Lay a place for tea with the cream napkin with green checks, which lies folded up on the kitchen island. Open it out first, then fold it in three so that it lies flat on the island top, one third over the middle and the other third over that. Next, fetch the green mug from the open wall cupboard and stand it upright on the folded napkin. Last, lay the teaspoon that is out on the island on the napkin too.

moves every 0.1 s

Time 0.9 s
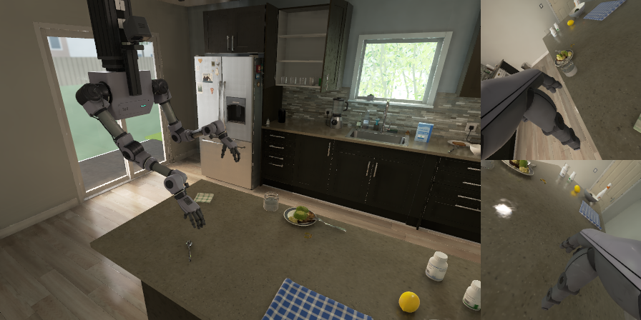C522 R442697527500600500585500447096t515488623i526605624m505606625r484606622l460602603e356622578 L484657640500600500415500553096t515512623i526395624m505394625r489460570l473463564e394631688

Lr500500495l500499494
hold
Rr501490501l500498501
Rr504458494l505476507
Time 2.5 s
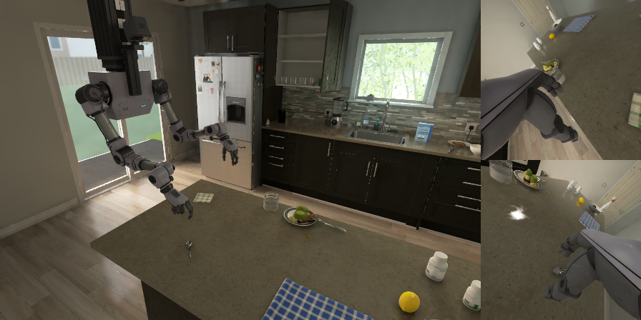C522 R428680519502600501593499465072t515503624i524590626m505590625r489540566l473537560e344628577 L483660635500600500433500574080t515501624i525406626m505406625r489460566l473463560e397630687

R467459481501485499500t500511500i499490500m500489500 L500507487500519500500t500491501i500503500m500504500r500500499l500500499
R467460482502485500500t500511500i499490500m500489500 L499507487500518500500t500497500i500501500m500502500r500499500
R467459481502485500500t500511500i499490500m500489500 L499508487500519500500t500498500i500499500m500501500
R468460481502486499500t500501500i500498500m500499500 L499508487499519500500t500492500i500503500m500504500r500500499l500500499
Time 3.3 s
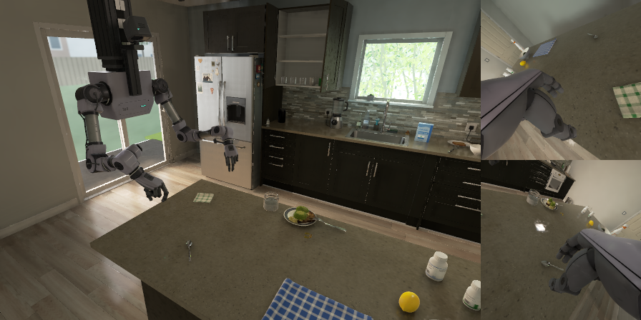C522 R406653507503600504600497498041t515518624i523574626m505574625r489540566l473537559e321628552 L483665626500600500471500596074t515498625i525409626m505408625r489460566l473463560e405627681

Rt501515498i500494499m500494499r500500498l500500499
Rt500501500i500499500m500499500r500500499l500500501 L500500500
Rt499500500i500499500m500499500l500500501
Rt499495501i500502500r500500501
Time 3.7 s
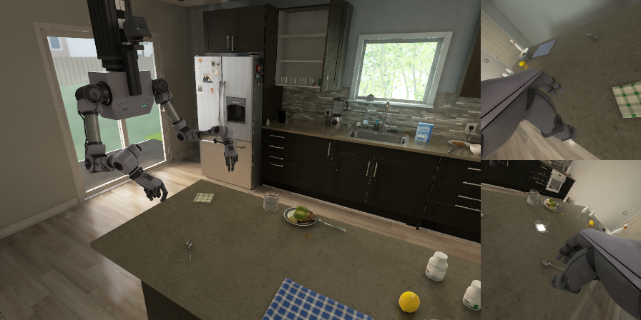C522 R406653507503600505600497497034t515523624i523572625m505572625r489540565l473537560e321628551 L483665626500600500471500596075t515498625i525409626m505408625r489460566l473463560e405627681

Ri500501500m500501500 B499500499
B492503491
B481509477
B469515461
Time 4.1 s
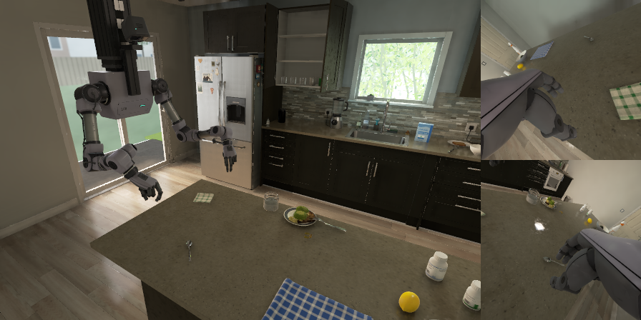C522 R400652507503600505600497494036t515521624i523572625m505573625r489540566l473537560e316628555 L481665624500600500474500597075t515498625i525409626m505408625r489460566l473463560e404627682

B458521448
B450525438
B446527433
B444529430
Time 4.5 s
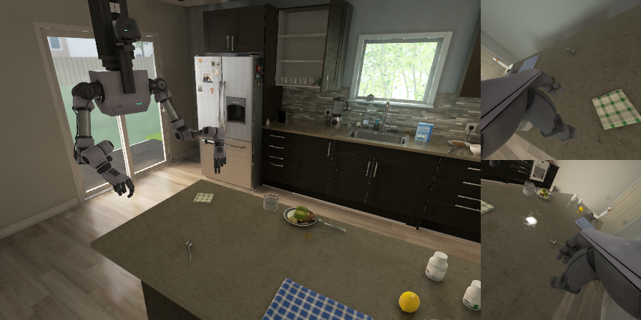C522 R361653519504600504597497475036t515521624i523572625m505573625r489540566l473537560e291628578 L463665618500600500494500600075t515498625i525409626m505408625r489460566l473463560e400627688

B445528432
B450525437
R501500500 B458521447
B468516460
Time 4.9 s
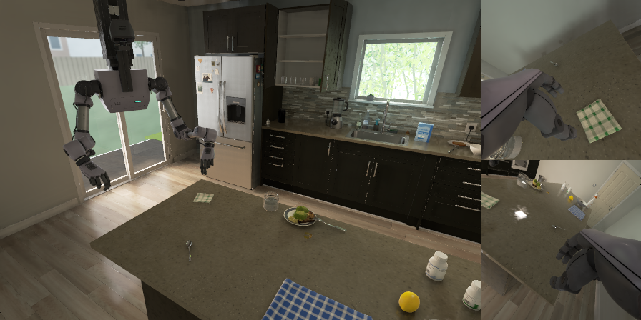C522 R328653536505600504591497458036t515521624i523572625m505573625r489540566l473537560e269628608 L446665615500600500512499599075t515498625i525409626m505408625r489460566l473463560e397627695

B481509476
hold
hold
hold
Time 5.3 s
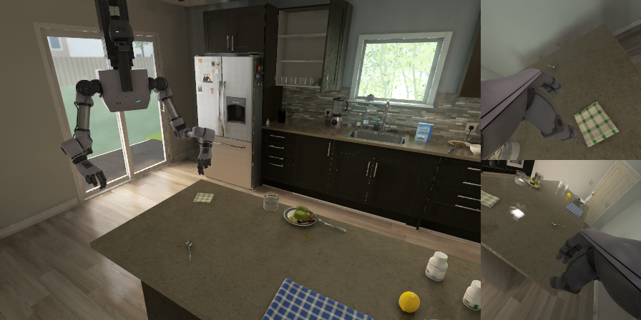C522 R324653538505600503590497456036t515521624i523572625m505573625r489540566l473537560e265628615 L444665614500600500514500599075t515498625i525409626m505408625r489460566l473463560e396627697

hold
hold
hold
R500501500
R500504500e500504500 L500504500e500504500
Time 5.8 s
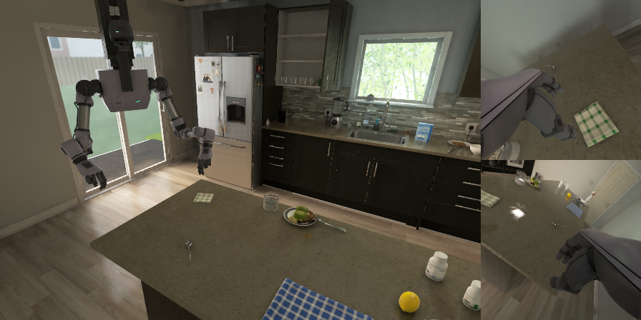C522 R324653538505600503590497456036t515521624i523572625m505573625r489540566l473537560e265628615 L444665614500600500514500599075t515498625i525409626m505408625r489460566l473463560e396627697

R500511500e500511500 L500511500e500511500
R500518500e500518500 L500518500e500518500
R500523500e500521501 L500524500e499521500
R500526500e500522502 L500527500e499522500
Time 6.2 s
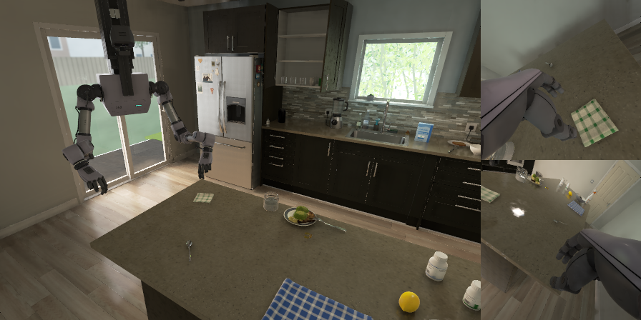C522 R324661538505600503590497456036t515521624i523572625m505573625r489540566l473537560e265635615 L444674615500600500514500599075t515498625i525409626m505408625r489460566l473463560e396634697

R500524500e500521501 L500523500e499521500
R500522500e500521501 L500521500e500521500
R500519500e500521500 L500519500e500521500
R500521500e500521500 L500521500e500521500
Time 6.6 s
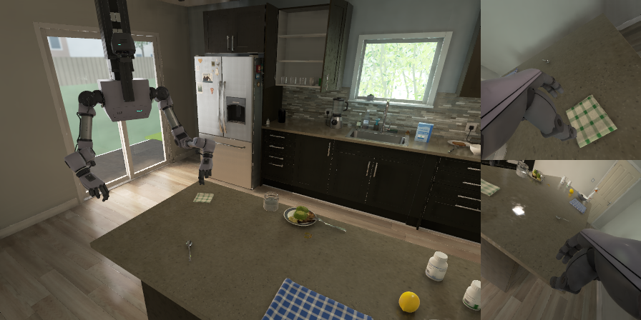C522 R324671538505600503590497456036t515521624i523572625m505573625r489540566l473537560e265644615 L444683614500600500514500599075t515498625i525409626m505408625r489460566l473463560e396643697

R500521500e500521500 L500521500e500521500
R500520500e500521500 L500520500e500521500
R500520500e500521500 L500521500e500521500
R500520500e500521500 L500521500e500521500
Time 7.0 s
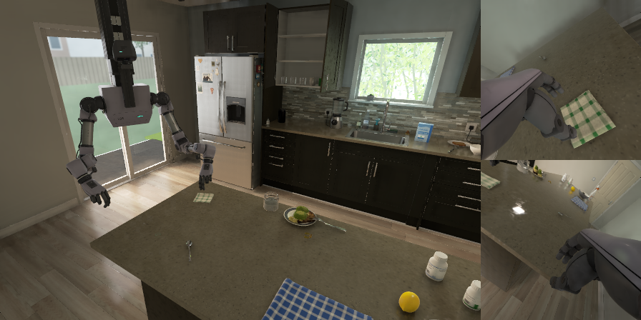C522 R324680538505600503590497456036t515521624i523572625m505573625r489540566l473537560e265653615 L444693615500600500514500599075t515498625i525409626m505408625r489460566l473463560e396652697

R500519500e500521500 L500519500e500521500
R500514500e500520498 L500513500e501520500
R500506500e500512498 L500506500e501512500
hold
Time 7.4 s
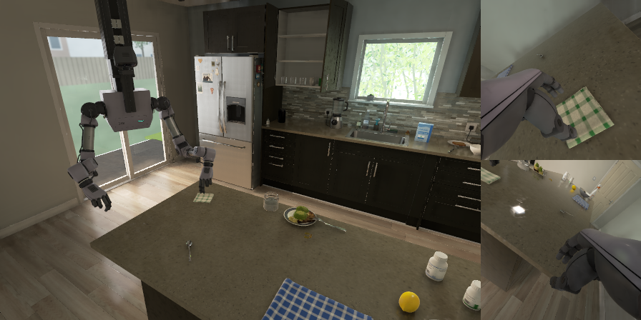C522 R324685538505600503590497456036t515521624i523572625m505573625r489540566l473537560e265661615 L444697615500600500514500599075t515498625i525409626m505408625r489460566l473463560e396660697

hold
hold
hold
R500501500 L495512499
L491523499
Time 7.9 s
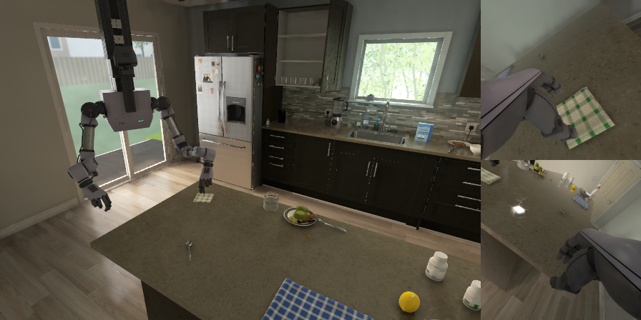C522 R324685538505600503590497456036t515521624i523572625m505573625r489540566l473537560e265660615 L444699614500600500514500599075t515498625i525409626m505408625r489460566l473463560e395660697

L490526499
L493522499
L497517499
L499513500
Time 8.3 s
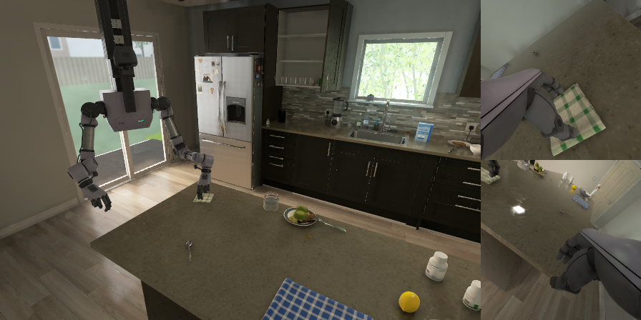C522 R324685538505600503590497456036t515521624i523572625m505573625r489540566l473537560e265660615 L440709614500600500514500599075t515498625i525409626m505408625r489460566l473463560e391661696

L500507500
hold
hold
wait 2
L500501500
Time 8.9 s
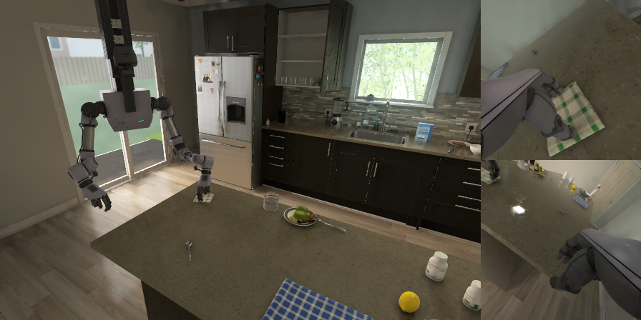C522 R324685538505600503590497456036t515521624i523572625m505573625r489540566l473537560e265660615 L440710614500600500514500599075t515498625i525409626m505408625r489460566l473463560e391662696

L500502500
L500502500
L500502500
L500502500
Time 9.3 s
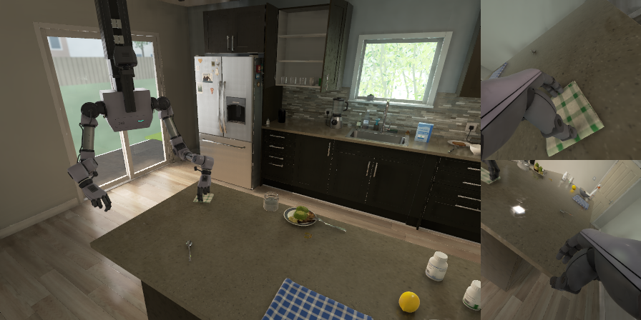C522 R324685538505600503590497456036t515521624i523572625m505573625r489540566l473537560e265660615 L440711614500600500514500599075t515498625i525409626m505408625r489460566l473463560e391662696

hold
hold
hold
L499502500i500499499
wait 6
L497502501500502501500i500500501
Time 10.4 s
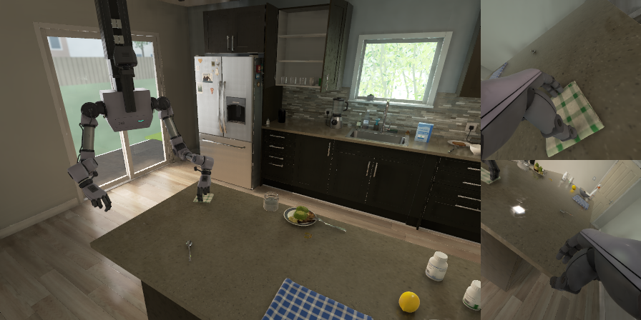C522 R324685538505600503590497456036t515521624i523572625m505573625r489540566l473537560e265660615 L440711614500600500514500599075t515499625i525408625m505408625r489460566l473463560e391662696

L491502502500505501500
L484502503500509500500t500499499
L478502503500512500500
L475502503501513501500
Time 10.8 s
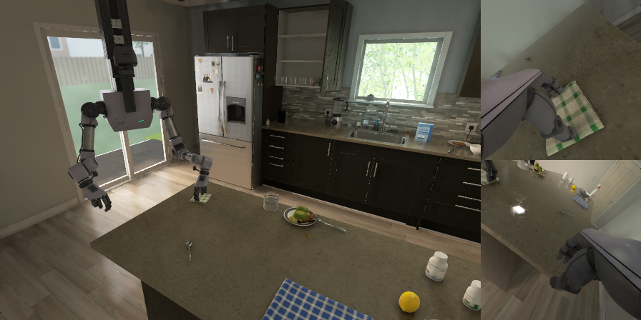C522 R324685538505600503590497456036t515521624i523572625m505573625r489540566l473537560e265660615 L435711615500600499526501597075t515498624i525408626m505408625r489460566l473463560e389662697

L475501504501514501500t500499500
L475502504500514501500m500499501
L475502504500514501500t500500501i500501499
L478501503501512501500
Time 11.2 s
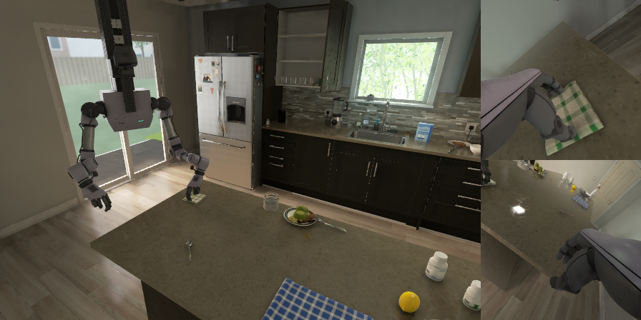C522 R324685538505600503590497456036t515521624i523572625m505573625r489540566l473537560e265660615 L424711616500600499545501589075t514498624i525408626m505408626r489460566l473463560e385664697

L482502502501510501500
L489502502501507500500i500499500
L495502502t501499500
hold
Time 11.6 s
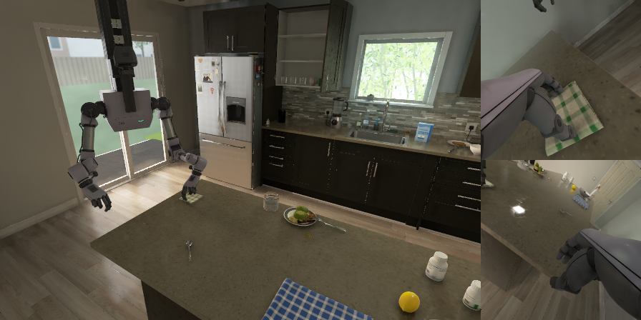C522 R324685538505600503590497456036t515521624i523572625m505573625r489540566l473537560e265660615 L420711616500600500553500585075t514498624i525408625m505408626r489460566l473463560e382664696

hold
Lt501500500m500500499
L499499501t500497500i499505500m500503499
L499494501t500493500i499509500m500507500
L499490498t500490500i499511500m500509500
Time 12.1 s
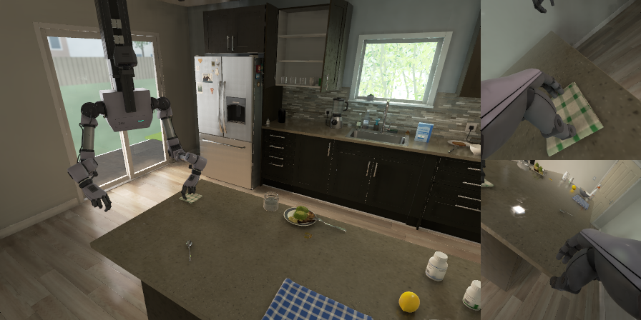C522 R324685538505600503590497456036t515521624i523572625m505573625r489540566l473537560e265661615 L419710617500600500553500584065t515493624i524415625m505413625r489460566l473463560e382664696

L500488493t500489500i499511500m500510500
L500489489t500489500i499510500m500511500
L500493487499500501500t500490500i500505500m500511500
L499497487t500492500i500504500m500505500
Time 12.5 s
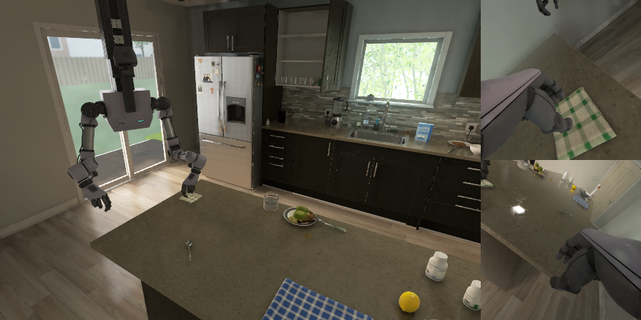C522 R324685538505600503590497456036t515521624i523572625m505573625r489540566l473537560e265660615 L419706612499600500553501585040t515480624i523425625m505426625r489460566l473463560e383663692

L499498487t500498500i500504500m500504500
L499498486499501500500t500501500i500501500m500500501
L499498486t500494499i500503500m500505500r500500499l500500499
L500498488t500499500i500501500m500501500
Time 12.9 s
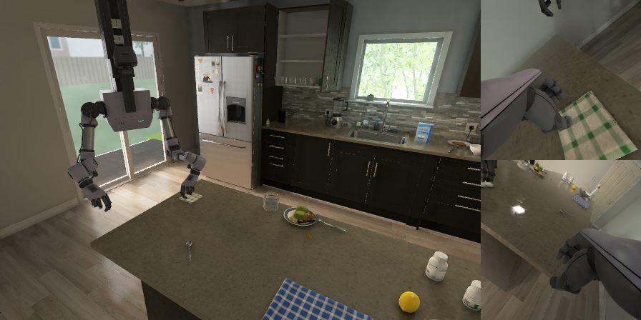C522 R324685538505600503590497456036t515521624i523572625m505573625r489540566l473537560e265660615 L418705606499600499554502584032t515476624i523429625m505429625r489460566l473463559e383662686

L500499491t500497499m500502499
L500499494499500501500t500501500i500501500
Lr500500501l500500501
L500500500500500500500
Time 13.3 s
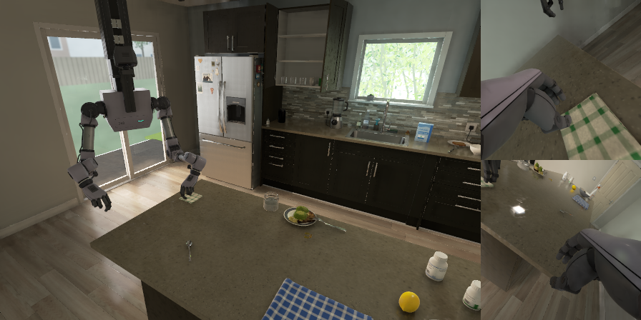C522 R324685538505600503590497456036t515521624i523572625m505573625r489540566l473537560e265660615 L419705604498600498554503584031t515476624i523430625m505430625r489460566l473463559e383661684

hold
hold
L500508499
L501516499
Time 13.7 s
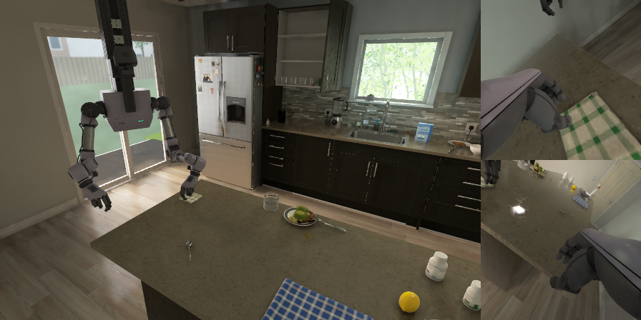C522 R324685538505600503590497456036t515521624i523572625m505573625r489540566l473537560e265660615 L418707604498600499554502584032t515476624i523430625m505430625r489460566l473463560e383661684

L500516500
L500511500
L500505500
hold
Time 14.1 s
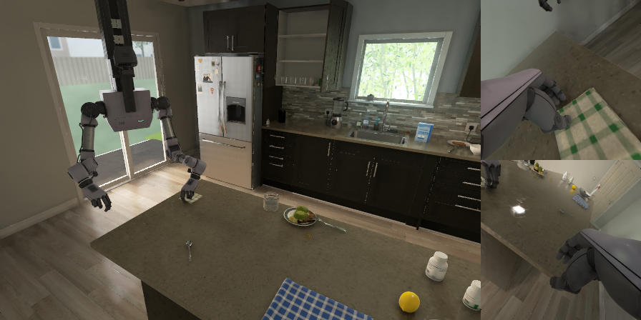C522 R324685538505600503590497456036t515521624i523572625m505573625r489540566l473537560e265660615 L419711604498600498554502584032t515476624i523430625m505430625r489460566l473463560e383661683

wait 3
L500501500
hold
L500501500
L500501500
hold
Lm500500501
Lt500501501
hold
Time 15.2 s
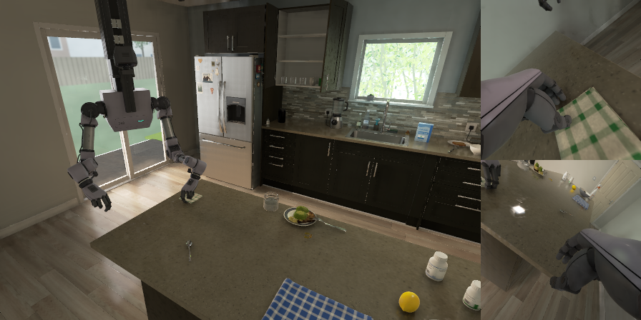C522 R324685538505600503590497456036t515521624i523572625m505573625r489540566l473537560e265660615 L419711604498600498554502584032t515476624i523430625m505430625r489460566l473463560e383661683

hold
Lt499501500
hold
L500502500
hold
Lt500499500i500501500m500502499
L499501501499500500500t500495500i500504500m500506500
hold
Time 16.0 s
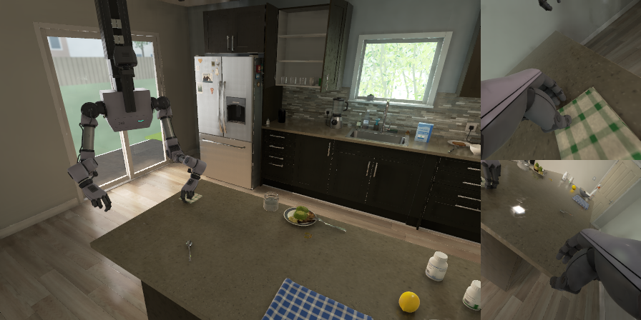C522 R324685538505600503590497456036t515521624i523572625m505573625r489540566l473537560e265660615 L419711604498600498554502584029t515475624i522431625m505432625r489460566l473463560e383661684

Lt500495500i500504500m500505500
L500501500t500496500i500504500m500506500
Lt500496500i500504500m500505500
Lt500496500i500504500m500505500
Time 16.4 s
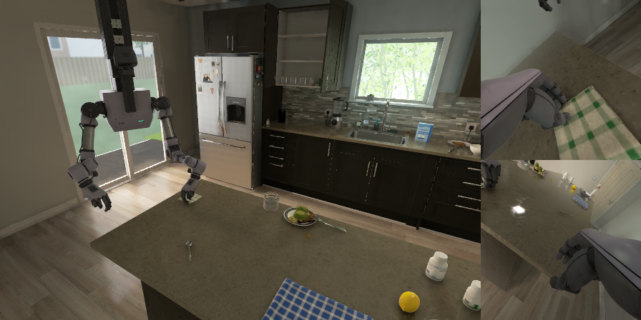C522 R324685538505600503590497456036t515521624i523572625m505573625r489540566l473537560e265660615 L419711604498600498554503584017t515470624i522437625m505440626r489460566l473463560e383661684

Lt500496500i500504500m500506500
L499501499t500495500i500504500m500506500
Lt500495500i500504500m500506500
Lt500495500i500504500m500506499
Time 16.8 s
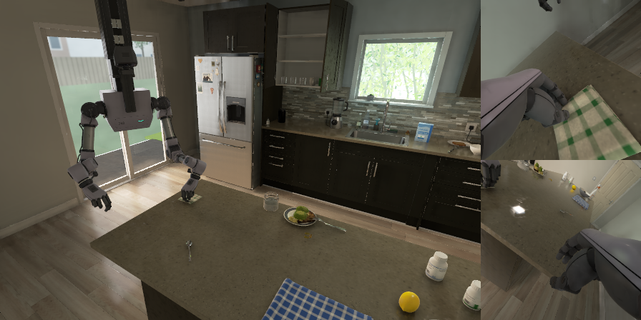C522 R324685538505600503590497456036t515521624i523572625m505573625r489540566l473537560e265660615 L419711604498600498554503584007t515466625i521441625m505446626r489460566l473463560e383661684

Lt500494500i500505500m500506499
Lt500493499i500505500m500507499
L499500500t500493499i500505500
Lt500497499i499506499
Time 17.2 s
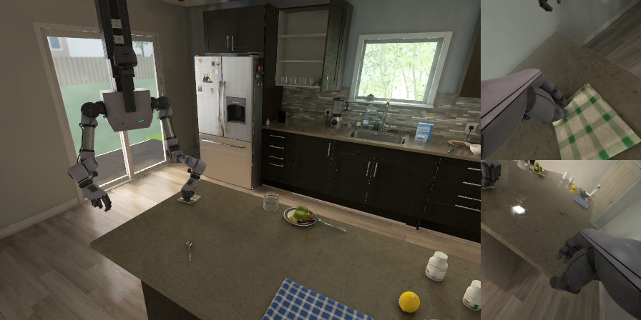C522 R324685538505600503590497456036t515521624i523572625m505573625r489540566l473537560e265660615 L418711603498600498554503584000t515463625i521446626m505451626r489460566l473463560e382661684

L500501500i499506499
Lt500495499i500503500
Lt501486496i500504498m500506497r500500498l500500499
Lt502478492i499508496m500510494r500500497l500500497
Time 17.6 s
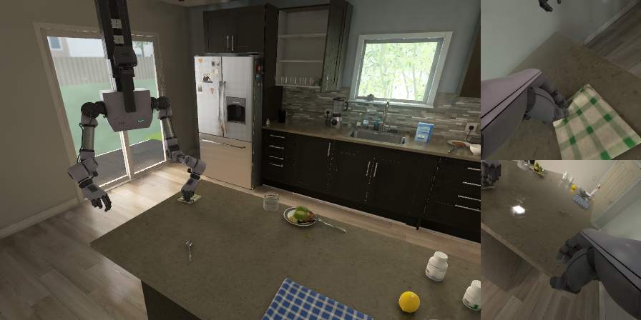C522 R324685538505600503590497456036t515521624i523572625m505573625r489540566l473537560e265660615 L418711603498600498554503584000t515463625i521450626m505452626r489460566l473463560e383661683

Lt503473489i499511495m500512493r500500497
Lt503472489r500500497l500500497
Lr500500497l500500498
Lr500500497l500500498
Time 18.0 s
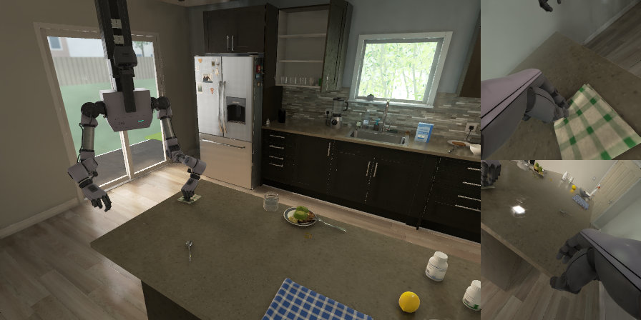C522 R324685538505600503590497456036t515521624i523572625m505573625r489540566l473537560e265660615 L418711603498600498554503584000t515463625i521451625m505453625r489460562l473463556e383661684

Lr500500497l500500498
L501498502499500500500r500499497l500500498
L503491505497500502500r500499497l500499498
L505483509494500503500l500499498
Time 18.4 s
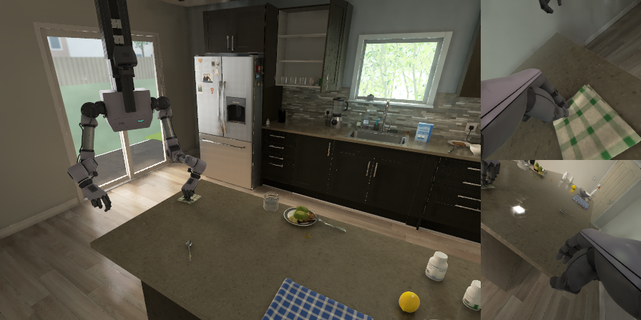C522 R324685538505600503590497456036t515521624i523572625m505573625r489540566l473537560e265660615 L419710604497600496554505584000t515462625i521451625m505453625r488459558l473462553e383661685

L508476512492500505500r500499498
L509474514491500506500l500499499
L512475517491500506500r500499499l500499499
L515478522490500507500r500499499
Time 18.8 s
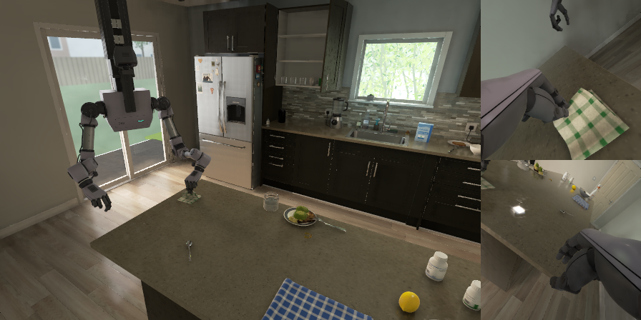C522 R324685538505600503590497456036t515521624i523572625m505573625r489540566l473537560e265660615 L422699610490598483553519582000t514462625i521451625m505453625r488458556l472461552e391662697

L518482528488500508500l500499499
L520487531488500509500
L521492534488500509500
L522498534487500509500
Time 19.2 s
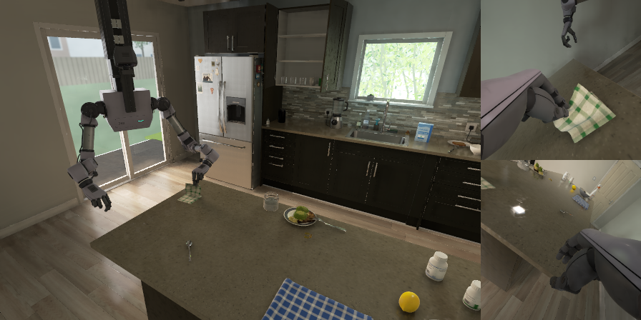C522 R324685538505600503590497456036t515521624i523572625m505573625r489540566l473537560e265660615 L430693622479592467550539577000t514462625i521451625m505453625r488457555l472460551e406656719

L521504532487500508500
L521509530488500508500
L520514529488500509500
L518516526489500508500
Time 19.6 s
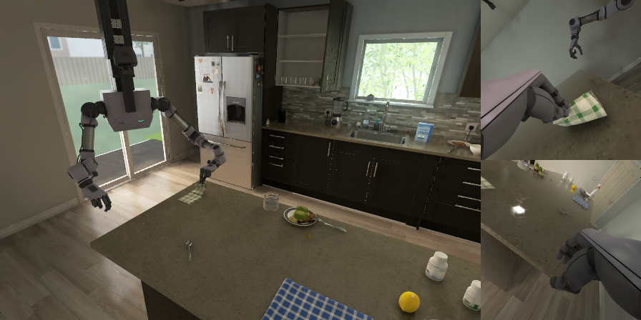C522 R324685538505600503590497456036t515521624i523572625m505573625r489540566l473537560e265660615 L438696634469582452544558569000t514462625i521451625m505453625r488457555l472460551e414648729

L514516522491500506500
L511516517494500504500
L509517514496500502500i499510496
L508517512497500502500
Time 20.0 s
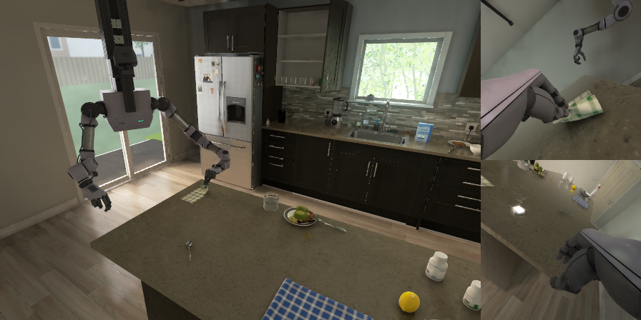C522 R324685538505600503590497456036t515521624i523572625m505573625r489540566l473537560e265660615 L443702642464574443540567562000t514462625i521451625m505453625r488457555l472460551e417647726

L507517511498500502500
L507516510498500502500
L505513508
L503508505
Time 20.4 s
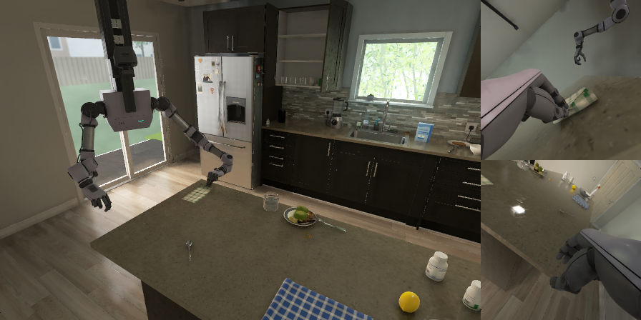C522 R324685538505600503590497456036t515521624i523572625m505573625r489540566l473537560e265660615 L446709646462571440538571560000t514462625i521451625m505453625r488457555l472460551e419646719

L501504502500500500500
hold
L500500500
hold
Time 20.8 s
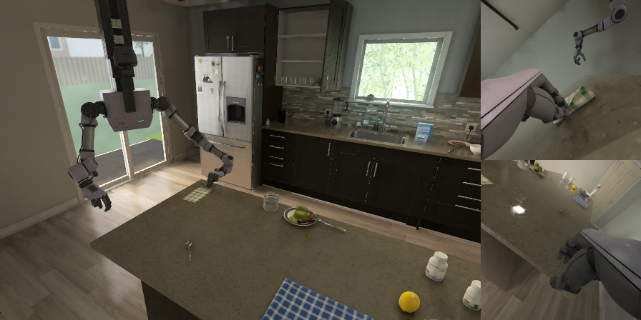C522 R324685538505600503590497456036t515521624i523572625m505573625r489540566l473537560e265660615 L446710647462571440538571560000t514462625i521451625m505453625r488457555l472460551e419646718

hold
hold
Lt503478492i500505498m500506496r500500502l500500501
Lt501494497i501493500m500493499r500501505l500501504
Lt501510499i501484501m500484500r500502508l501502507
